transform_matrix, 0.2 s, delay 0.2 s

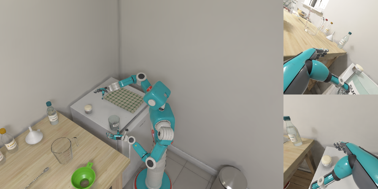R 449 -321 213, 63 43 -64, 56 -83 0, 63, tips 10 -19 75, 14 82 75, 3 82 76, -8 82 73, -19 79 59. L 363 -57 99, 38 -93 -2, -93 -38 1, 63, tips 10 14 78, 14 -79 78, 2 -78 78, -8 -79 76, -19 -76 62. Camera 400 939 1322, -17 -73 -66, -98 18 5
right matrix: 0.533 0.560 0.634 0.449 0.362 -0.828 0.428 -0.321 0.764 0.001 -0.645 0.213; gripper: 0.063; thumb: 0.010 -0.019 0.075; index: 0.014 0.082 0.075; middle: 0.003 0.082 0.076; ring: -0.008 0.082 0.073; little: -0.019 0.079 0.059
left matrix: 0.014 -0.925 0.379 0.363 -0.020 -0.379 -0.925 -0.057 1.000 0.006 -0.024 0.099; gripper: 0.063; thumb: 0.010 0.014 0.078; index: 0.014 -0.079 0.078; middle: 0.002 -0.078 0.078; ring: -0.008 -0.079 0.076; little: -0.019 -0.076 0.062

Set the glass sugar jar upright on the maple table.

right matrix: 0.533 0.560 0.634 0.449 0.364 -0.828 0.426 -0.321 0.764 0.003 -0.646 0.213; thumb: 0.010 -0.020 0.075; middle: 0.003 0.082 0.075
left matrix: 0.003 -0.964 0.265 0.328 0.000 -0.265 -0.964 -0.092 1.000 0.003 -0.001 0.079; thumb: 0.010 0.025 0.070; index: 0.014 -0.089 0.069; middle: 0.002 -0.088 0.071; ring: -0.008 -0.088 0.068; little: -0.020 -0.083 0.053
